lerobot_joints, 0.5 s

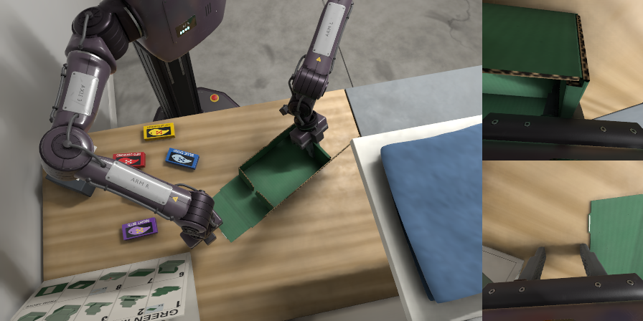R joints 98 52 -121 84 -67 7 126, 512 -358 14, -1 -2 -100, 8 100 -2, 54. L joints 90 24 -112 93 -55 -27 151, 571 66 21, 48 -4 -88, 8 100 0, 10. Torso joints 752. Base. Camera 679 -381 1054, -23 24 -94, 71 71 1
{"right_j1.pos": 97.9, "right_j2.pos": 52.3, "right_j3.pos": -120.7, "right_j4.pos": 83.5, "right_j5.pos": -66.9, "right_j6.pos": 6.8, "right_j7.pos": 126.1, "right_grip.pos": 50, "left_j1.pos": 89.7, "left_j2.pos": 24.3, "left_j3.pos": -111.7, "left_j4.pos": 93.0, "left_j5.pos": -54.5, "left_j6.pos": -27.2, "left_j7.pos": 150.7, "left_grip.pos": 9, "t1.pos": 752.3, "forward.pos": 0.0, "left.pos": 0.0, "turn_left.pos": 0.0}

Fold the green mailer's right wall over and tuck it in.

{"right_j1.pos": 96.9, "right_j2.pos": 50.3, "right_j3.pos": -120.1, "right_j4.pos": 83.1, "right_j5.pos": -66.9, "right_j6.pos": 6.4, "right_j7.pos": 128.0, "right_grip.pos": 50, "left_j1.pos": 88.7, "left_j2.pos": 23.9, "left_j3.pos": -112.7, "left_j4.pos": 92.5, "left_j5.pos": -52.5, "left_j6.pos": -29.2, "left_j7.pos": 150.4, "left_grip.pos": 9, "t1.pos": 751.5, "forward.pos": 0.0, "left.pos": -0.1, "turn_left.pos": 0.0}
